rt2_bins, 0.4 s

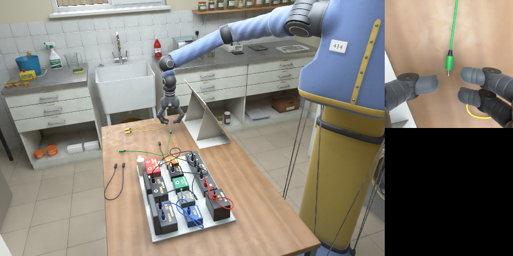R 360 -846 62, 6 0 -100, 70 -71 4, 25, tips 0 -24 159, 15 23 160, -15 23 160. Base. Camera 1307 314 871, -61 -62 -50, -70 71 -3

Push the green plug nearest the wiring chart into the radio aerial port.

0 146 141 91 129 139 119 212 128 128 128 128 128 128 128 128 128 128 128 128
